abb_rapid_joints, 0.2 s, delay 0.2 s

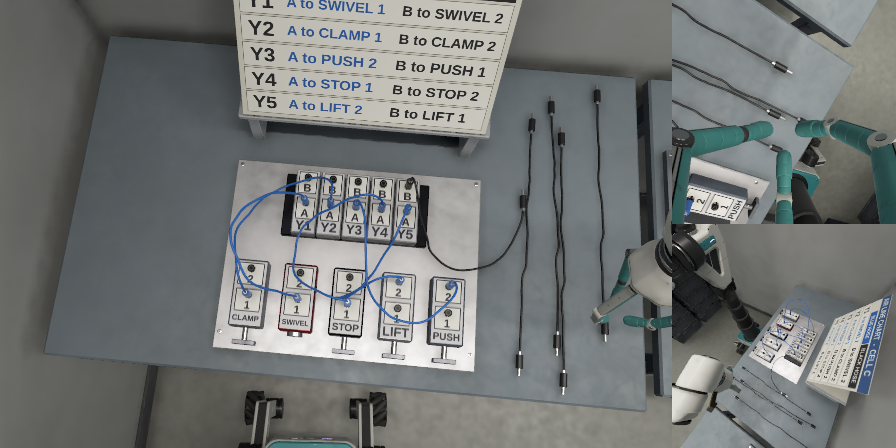R joints 91 79 -92 93 -91 101 19, 408 -481 194, -21 -6 -98, -97 10 20, 25, tips 0 -19 199, 16 10 199, -16 9 199. Torso joints 425. Base. Camera 310 -67 1083, 24 1 -97, 2 -100 -1
MoveAbsJ [91.1,78.9,-92.3,92.5,-90.8,100.6,18.7], vmax, fine, tool0;
g_MoveTo 24.7;
Set_thumb [0.0,-18.7,199.1];
Set_index [16.0,9.8,199.3];
Set_middle [-16.3,9.4,199.3];
Set_torso [424.6];
Set_base [0.0,0.0,0.0];

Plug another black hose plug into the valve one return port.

MoveAbsJ [87.7,72.0,-94.5,87.3,-89.6,104.7,36.3], vmax, fine, tool0;
g_MoveTo 24.8;
Set_thumb [0.0,-18.0,198.7];
Set_index [15.4,9.5,198.7];
Set_middle [-15.9,9.6,199.4];
Set_base [0.0,0.1,0.0];
